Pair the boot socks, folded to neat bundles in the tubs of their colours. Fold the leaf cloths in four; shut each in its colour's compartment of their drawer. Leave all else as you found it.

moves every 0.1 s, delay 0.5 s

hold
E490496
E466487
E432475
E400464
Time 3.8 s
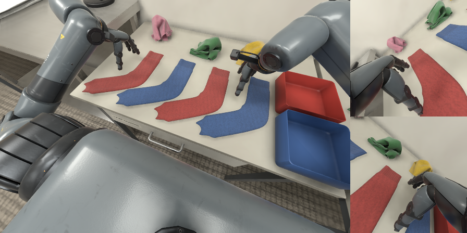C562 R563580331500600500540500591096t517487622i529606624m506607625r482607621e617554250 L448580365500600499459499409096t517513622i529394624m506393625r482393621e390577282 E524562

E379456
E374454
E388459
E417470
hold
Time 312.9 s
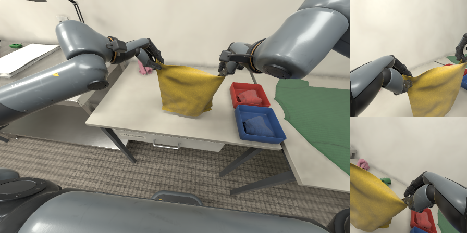C552 R540552337489592537517465592000t518544621i525559624m506555623r486543556e621533260 L485552348556581515474534410000t516454621i524444625m506444624r487449621e378551271 E506552

hold
hold
hold
hold
hold
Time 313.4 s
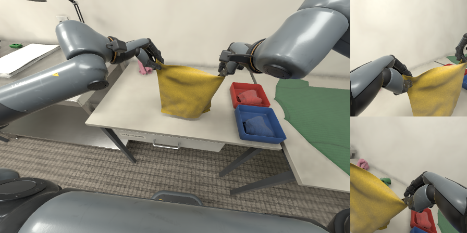C552 R540552337489592537517465592000t518544621i525559624m506555623r486543556e621533260 L485552348556581515474534410000t516454621i524444625m506444624r487449621e378551271 E506552

hold
hold
hold
hold
hold
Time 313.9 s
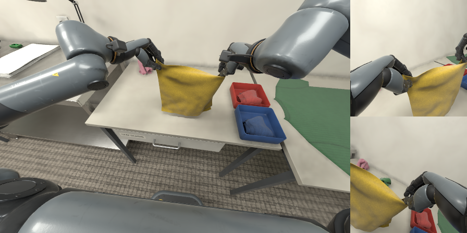C552 R540552337489592537517465592000t518544621i525559624m506555623r486543556e621533260 L485552348556581515474534410000t516454621i524444625m506444624r487449621e378551271 E506552

hold
hold
hold
hold
hold
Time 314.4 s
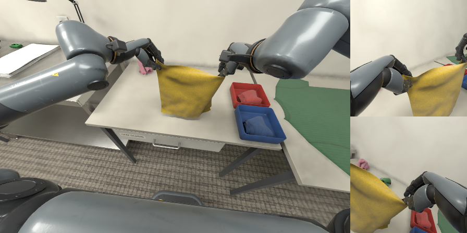C552 R540552337489592537517465592000t518544621i525559624m506555623r486543556e621533260 L485552348556581515474534410000t516454621i524444625m506444624r487449621e378551271 E506552

hold
hold
hold
hold
hold
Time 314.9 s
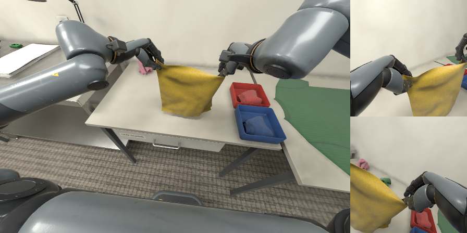C552 R540552337489592537517465592000t518544621i525559624m506555623r486543556e621533260 L485552348556581515474534410000t516454621i524444625m506444624r487449621e378551271 E506552

hold
hold
hold
hold
hold
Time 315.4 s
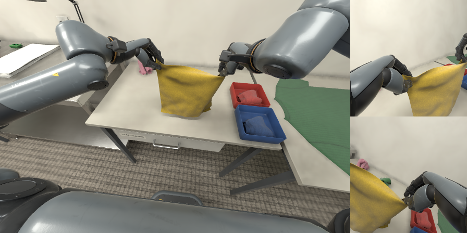C552 R540552337489592537517465592000t518544621i525559624m506555623r486543556e621533260 L485552348556581515474534410000t516454621i524444625m506444624r487449621e378551271 E506552

Le504518505
Le510536511
Le513541512
Le517541512
Le520540512
Le523539511
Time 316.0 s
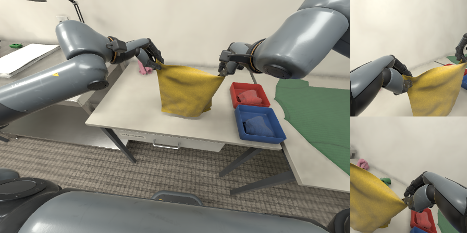C552 R540552337489592537517465592000t518544621i525559624m506555623r486543556e621533260 L485552348556581515474534410000t516454621i524444625m506444624r487449621e378551271 E506552

Le526537511
Le529534510
Le532533510
Le534530509
Le536528508
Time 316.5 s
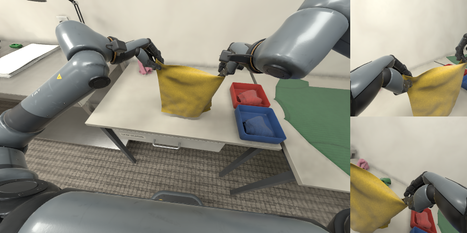C552 R540552337489592537517465592000t518544621i525559624m506555623r486543556e621533260 L485552348556581515474534410000t516454621i524444625m506444624r487449621e386571277 E506552

Le537524507
Le540522506
Le541519505
R502503495500500501500 L503502496500500501500e529514501
R505506489500499502500 L506506489500499502500e512509496
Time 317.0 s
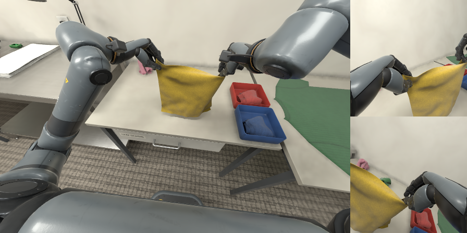C552 R540552337489592537517465592000t518544621i525559624m506555623r486543556e621533260 L485552348556581514474534410000t516454621i524444625m506444624r487449621e402590282 E506552

R507509486501498503500 L509510485e502508491
R508513485501498504500 L510513485501499502500e519515489
R507515491500498504500 L509514492501499503500e527517490
R506514501500499504500 L507514501
R505513511 L505513511500500502500
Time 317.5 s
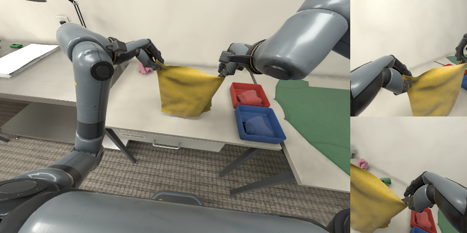C552 R540552337489592537517465592000t518544621i525559624m506555623r486543556e621533258 L485553347556581514474534410000t516454621i524444625m506444624r487449621e422601284 E506552

R504513518500499502500 L504513518
R505512523 L505512523500499501500
R507512526500500501500 L507511526500499502500
R506511528501500502500 L507511528501499502500
R505512528 L506511528
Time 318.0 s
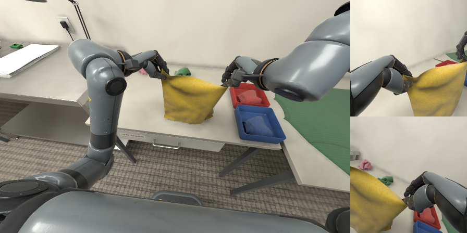C552 R544559332482591537517465592000t518544621i525559624m506555623r486543556e624530245 L489559343553583516474534410000t516454621i524444625m506444624r487449621e429608280 E506552

R504513526501499501500 L505512526501499501500
R504513523501499501500 L504513523502499501500
R505515520502500501500 L504515521502499501500
R505516519503500501500 L504516519503499501500
R504517519503500501500 L504516518
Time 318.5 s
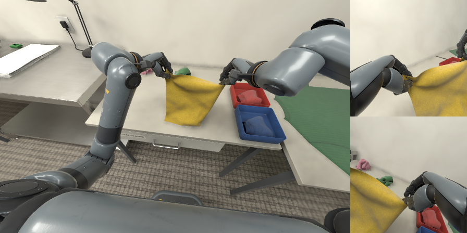C552 R546565344479590537517466592000t518544621i525559624m506555623r486543556e624537251 L492566355550585517474533409000t516454621i524444625m506444624r487449621e429606282 E506552

R504516518503499501500 L503517517503499500500
R504517518503499501500 L503518517503499500500
R504518517503500501500 L503518517503499501500
R503518517503500501500 L504518518503500501500
R503519517503500501500 L504518518503500500500
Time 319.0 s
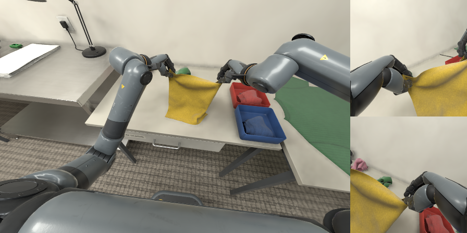C552 R549573357477589539517464592000t518544621i525559624m506555623r486543556e623544256 L495573368548585520474535410000t516454621i524444625m506444624r487449621e431606283 E506552

R503519518503500501500 L503518517503499501500
R503518517 L502518516
R503517516 L503517516501499501500
R503515514 L503516514501499502500
R503512511 L502513511
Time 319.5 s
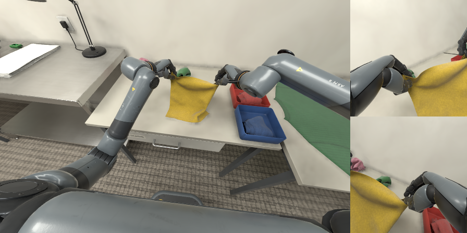C552 R551583367475587543516460590000t518544621i525559624m506555623r486543556e622551260 L497583378547585524474539412000t516454621i524444625m506444624r487449621e432606282 E506552

R502509508 L501509508501499501500
R501505504 L501505505
hold
R500500500
hold
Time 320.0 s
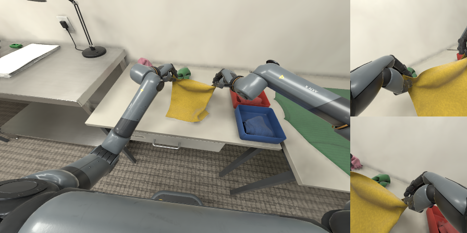C552 R552592376474585545517458589000t518544621i525559624m506555623r486543556e619557264 L499593386545585527474541413000t516454621i524444625m506444624r487449621e434606283 E506552

hold
R500494497500499501500t503526486i499482493m500487493r500500501 L499496497
R500488495499499502500t501516493i499488496m500492496r500499503 L499491495
R499482492499498504500t499495501i500501499m500505500r500498508 L499485492
R499480491499498505500t499490502i500501500m500505501r500500507 L499482491
R499481491498498505500t498482503i501507500m500512502r500499506 L499480491
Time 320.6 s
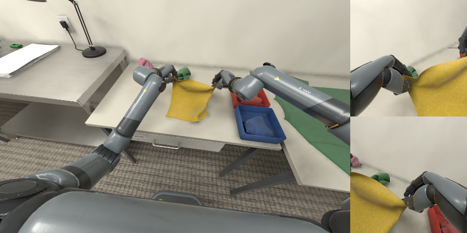C552 R553595378474585545517458589000t518544621i525559624m506555623r486543556e618559266 L499595389544585528475542413000t516454621i524444625m506444624r487449621e435606283 E506552

R500485492498498505500t499488503i500504501m500506502r500499504 L499478491
R502489493498496507500t500490501i501507500m500507500 L499477491
R504491493497495510500t500498500i500502500m500501500 L500477490500500501500
R508492493497495511500t500494500i501506500m500506500 L501476490500500502500
R511494493497494511500t500499500i500502500m500502500 L502475490500500503500
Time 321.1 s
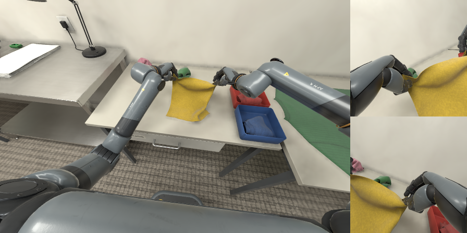C552 R553588375469584544517459590002t518541621i525560624m506558623r487541563e620555263 L499590386544585529475542413000t516454621i524444625m506444624r487449621e434606283 E506552

R513495494497494511500t500494500i501506500m500506500 L502474490
R514494494497495511500t500499500i500501500m500501500 L502474490501501502500
R515495494497495511500t500493500i501506500m500506500 L503473490501501502500
R515496494498495512500t500498500i500501500m500501500 L504472491501501502500
R514498493498495512500t500494500i501506500m500506500e499531489 L504472491
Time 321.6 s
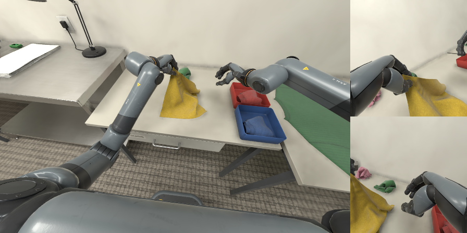C552 R554582371454581537516466593024t517526624i525567624m506567625r487540567e623550258 L499578381542586529474542413000t516454621i524444625m506444624r487449621e434604287 E506552

R512499493497494511500e494544491 L504473492500500502500
R510500493497494512500m500504500e487556495 L504473493500500503500
R511501494497496513500i500501500m500501500e479561497 L504474494501500503500
R511503493496497514500e473558500 L505474494501499503500
R510504493496496514500e470551502 L506473493501499503500
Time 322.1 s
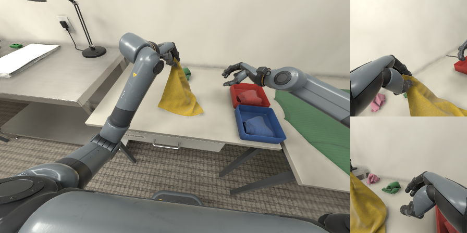C552 R561579367435571528512474596037t517520624i526574625m506574625r487540567e625554251 L500563376539587530472542414000t516454621i524444625m506444624r487449621e435598293 E506552

R508505492496496514500e468544505 L506473493502499503500
R507505492496496514500t500501500i500499500m500499500e467538506 L507473494502499504500
R507506493496497514500e468531507 L508474494501499504500
R507507493496497514500i500500501e471525506 L508475494501499503500
R507508492495496515500i500499500e474519505 L508474494501500503500
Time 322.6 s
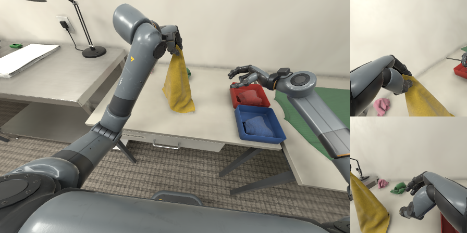C552 R567579363419555518509482598045t517516624i526578625m506578625r487540567e616582248 L502549372535589531471541414000t516454621i524444625m506444624r487449621e438590301 E506552

R506509492496496514500t500501500m500499500e479514504 L508474494501500503500
R504509493497497512500e484510502 L508476496501499503500
R504508494497497510500e489507501 L507479497501499503500
R503505495497497509500 L506484498501499502500
R502504497498498506500 L505489498501500501500
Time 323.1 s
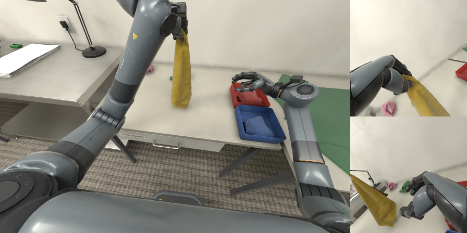C552 R571581359406533509507491599044t517517624i526577625m506577625r487540567e600601250 L506535369529590533469542414000t516454621i524444625m506444624r487449621e442579308 E506552

R501504498499499503500 L502494499501500501500
hold
hold
hold
hold
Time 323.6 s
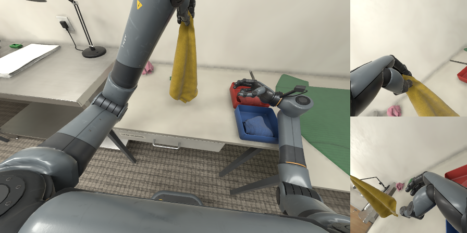C552 R573584355401512502502498600042t517517624i526576625m506576625r487540567e591607251 L510523367524591535468541415000t516454621i524444625m506444624r487449621e447568313 E506552

hold
L503500502
hold
L503501502
hold
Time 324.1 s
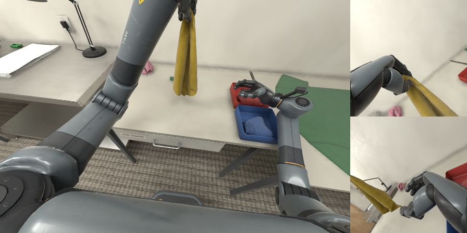C552 R574584355400509501501499600042t517517624i526576625m506576625r487540567e592607252 L510522366523590536468542415000t516454621i524444625m506444624r487449621e448566314 E506552

hold
hold
hold
hold
hold
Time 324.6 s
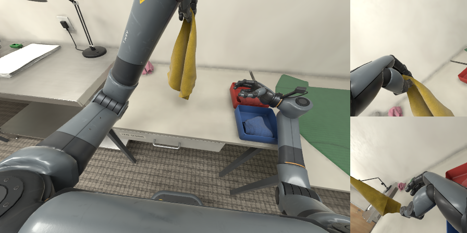C552 R574584355400509501501499600042t517517624i526576625m506576625r487540567e592607252 L511522367523590536468542415000t516454621i524444625m506444624r487449621e448566314 E506552

hold
hold
hold
hold
hold
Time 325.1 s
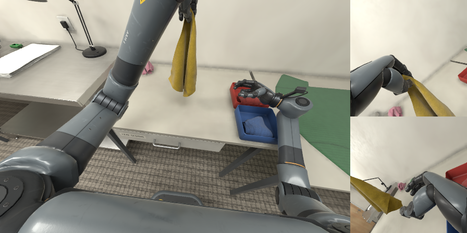C552 R574584355400509501501499600042t517517624i526576625m506576625r487540567e592607252 L511522367523590536468542415000t516454621i524444625m506444624r487449621e448566314 E506552

hold
hold
hold
hold
hold
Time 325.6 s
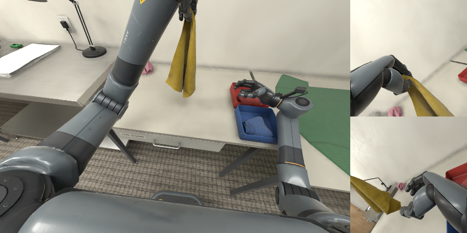C552 R574584355400509501501499600042t517517624i526576625m506576625r487540567e592607252 L511522367523590536468542415000t516454621i524444625m506444624r487449621e448566314 E506552

hold
hold
hold
hold
hold
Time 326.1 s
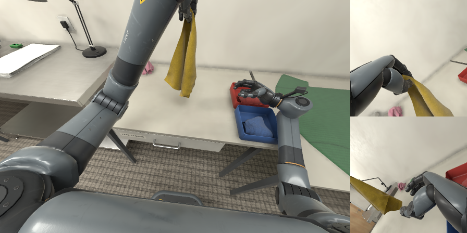C552 R574584355400509501501499600042t517517624i526576625m506576625r487540567e592607252 L511522367523590536468542415000t516454621i524444625m506444624r487449621e448566314 E506552

hold
hold
hold
hold
hold
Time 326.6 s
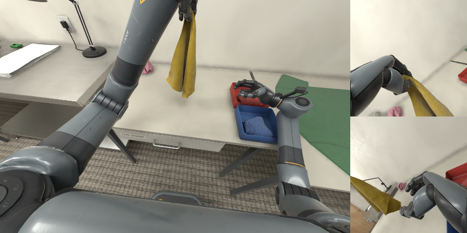C552 R574584355400509501501499600042t517517624i526576625m506576625r487540567e592607252 L511522367523590536468542415000t516454621i524444625m506444624r487449621e448566314 E506552

hold
hold
hold
hold
hold
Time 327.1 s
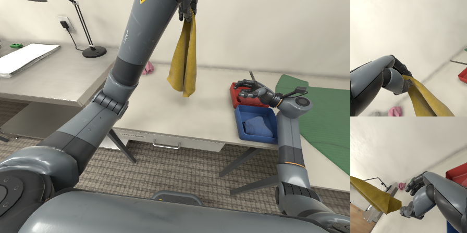C552 R574584355400509501501499600042t517517624i526576625m506576625r487540567e592607252 L511522367523590536468542415000t516454621i524444625m506444624r487449621e448566314 E506552

hold
hold
hold
hold
hold
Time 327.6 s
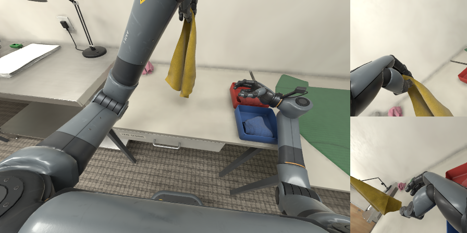C552 R574584355400509501501499600042t517517624i526576625m506576625r487540567e592607252 L511522367523590536468542415000t516454621i524444625m506444624r487449621e448566314 E506552

hold
R501499501499501501500 L501498501500504500500
R501493501499503501500 L500495501500508500500
R500487500499504500500 L499493500499512500500
R499483499500504499500 L498491499499515500500
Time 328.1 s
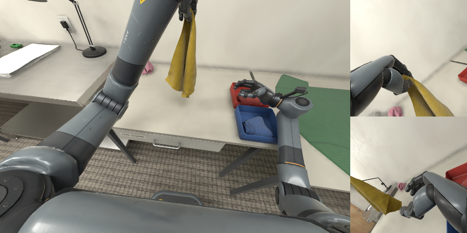C552 R574584355400509501501499600042t517517624i526576625m506576625r487540567e592607252 L511522367523590536468542415000t516454621i524444625m506444624r487449621e448566314 E506552

R497481499500505499500 L496490498500517500500
R496483499500505500500 L496490498500517500500
R496485499499505500500 L497490499500516500500
R497487499499504500500t500501500m500499500 L498490500500516500500
R496489499500504500500i500499500 L498490500500517499500
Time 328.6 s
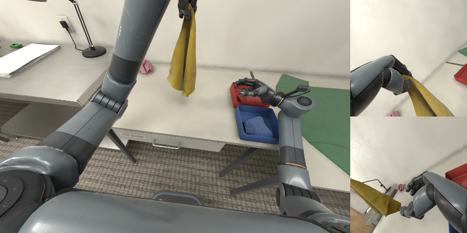C552 R573581354400509504505500600042t517517624i526576625m506576625r487540567e592607250 L510520366527591533459541419000t516454621i524444625m506444624r487449621e447566313 E506552

R495490499501505500500i500500501 L497490500500517499500
R493491500500505501500i500499500 L497490499500516500500
R492492500500504501500t500501500e495504497 L497490499500516500500
R491493499500504501500 L498490500500516500500
R490494499500504500500t500502500i500499500m500499500 L498491500500516500500
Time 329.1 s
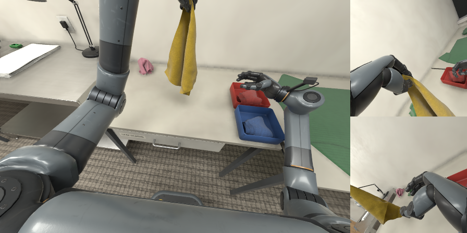C552 R572573354401510513513501599042t517518624i526576625m506576625r487540567e593607248 L509515366535591523436541435000t516454621i524444625m506444624r487449621e446562315 E506552

R490496499500504500500t500501500 L498492500500515500500
R491497499500504501500 L499492500500513500500
R493498499 L499494500500510500500
R494499499500502500500 L499496500500507499500
R497500500
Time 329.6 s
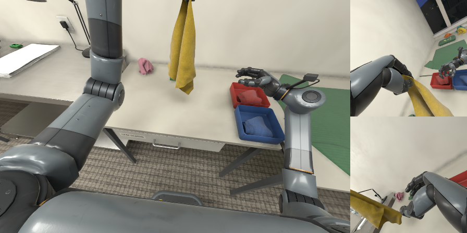C552 R568568355403509521522500598040t517519624i526575625m506575625r487540567e592608246 L508509365540591511419541458000t517454621i524444625m506444624r487449621e447555316 E506552

L500499500500501500500
hold
hold
hold
hold
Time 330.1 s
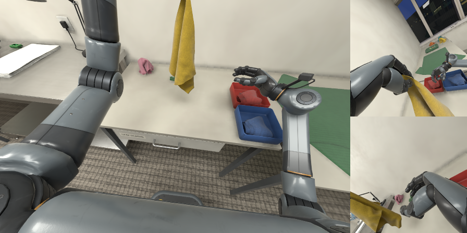C552 R564566354404508527527501596038t517520624i526574625m506574625r487540567e591609243 L508506365542591502412542476000t517454621i524444625m506444624r487449621e449548317 E506552

hold
hold
L499500499
L498500499
hold
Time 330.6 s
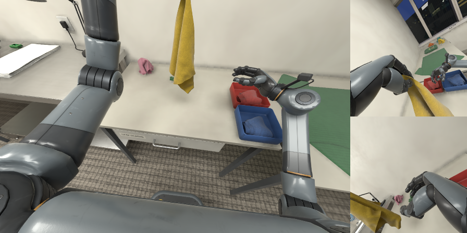C552 R563566354404508528528501596038t517520624i526574625m506574625r487540567e591609243 L508505365542591502412542477000t517454621i524444625m506444624r487449621e449548317 E506552

hold
hold
hold
hold
hold
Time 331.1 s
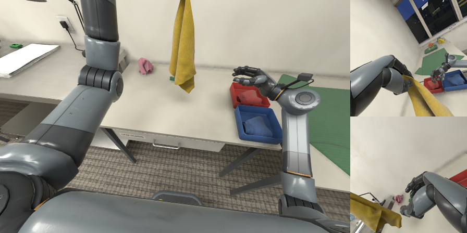C552 R563566354404508527528501596038t517520624i526574625m506574625r487540567e591609243 L507506365542591502412542477000t517454621i524444625m506444624r487449621e449548317 E506552

hold
hold
hold
hold
hold
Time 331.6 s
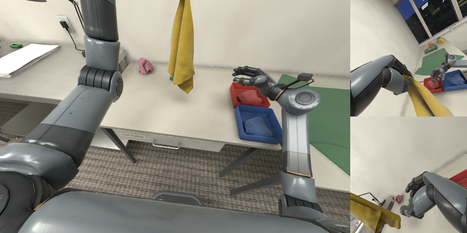C552 R563566354404508527528501596038t517520624i526574625m506574625r487540567e591609243 L507506365542591502412542477000t517454621i524444625m506444624r487449621e449548317 E506552

hold
hold
hold
hold
hold
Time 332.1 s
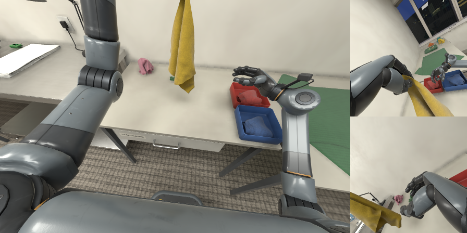C552 R563566354404508527528501596038t517520624i526574625m506574625r487540567e591609243 L507506365542591502412542477000t517454621i524444625m506444624r487449621e449548317 E506552

hold
hold
hold
hold
hold
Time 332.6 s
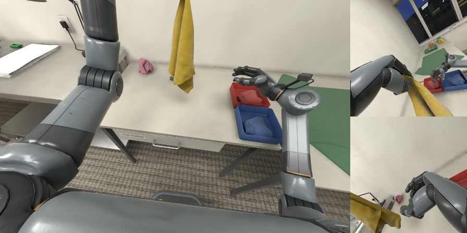C552 R563566354404508527528501596038t517520624i526574625m506574625r487540567e591609243 L507506365542591502412542477000t517454621i524444625m506444624r487449621e449548317 E506552

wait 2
Re512494495
Re526486489
Re532480487
Re531477488
Re529475489
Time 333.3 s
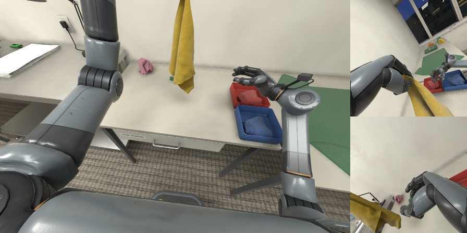C552 R563566354404508527528501596038t517520624i526574625m506574625r487540567e591609243 L507506365542591502412542477000t517454621i524444625m506444624r487449621e449548317 E506552

Re526475491
Re524475492
R500500500e521475493
Re514481496
hold
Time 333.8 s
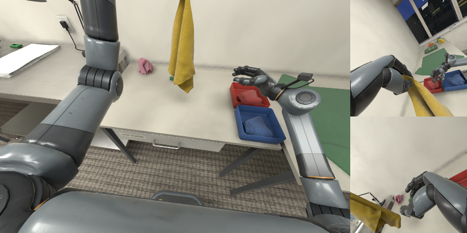C552 R563566354404509527528501596038t517520624i526574625m506574625r487540567e603601238 L507505365542591502412542477000t517454621i524444625m506444624r487449621e449548317 E506552

hold
hold
hold
hold
hold
